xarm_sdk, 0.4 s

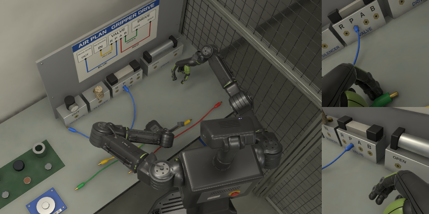R 597 -20 114, -50 32 -81, 73 65 -20, 30, tips 15 25 124, 24 70 125, 6 70 125, -10 40 66, -21 39 59. L 382 139 17, 14 -15 -98, -90 -43 -6, 21, tips 15 -27 125, 24 -63 126, 6 -64 126, -10 -40 66, -21 -39 59. Base. Camera -437 437 1856, 45 -17 -88, -23 -97 6
right.set_servo_cartesian([597.1, -20.0, 114.4, -166.4, -33.7, 124.1])
right.set_gripper_position(266)
right.move_thumb(15.0, 24.5, 124.0)
right.move_index(23.8, 69.6, 125.0)
right.move_middle(5.9, 69.5, 124.9)
right.move_ring(-9.8, 40.2, 66.4)
right.move_little(-20.8, 39.3, 59.4)
left.set_servo_cartesian([382.5, 139.0, 16.7, -176.6, -11.2, -65.0])
left.set_gripper_position(190)
left.move_thumb(15.4, -27.1, 125.1)
left.move_index(23.7, -63.4, 125.5)
left.move_middle(6.0, -63.8, 125.5)
left.move_ring(-9.9, -40.2, 65.6)
left.move_little(-21.0, -39.3, 59.2)
base.move(0.0, 0.0, 0.0)

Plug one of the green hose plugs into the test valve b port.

right.set_servo_cartesian([597.4, -19.5, 114.3, -166.4, -33.7, 124.1])
right.set_gripper_position(268)
right.move_thumb(15.1, 24.2, 124.0)
right.move_index(23.8, 69.7, 125.0)
right.move_middle(5.9, 69.6, 125.0)
right.move_ring(-9.8, 40.5, 65.7)
right.move_little(-20.5, 39.3, 59.3)
left.set_servo_cartesian([384.3, 140.2, 14.1, -176.3, -11.1, -65.0])
left.set_gripper_position(0)
left.move_thumb(15.4, -34.1, 124.1)
left.move_index(23.7, -58.4, 125.5)
left.move_middle(6.0, -58.8, 125.5)
left.move_ring(-10.0, -40.6, 65.9)
left.move_little(-21.3, -39.6, 58.4)
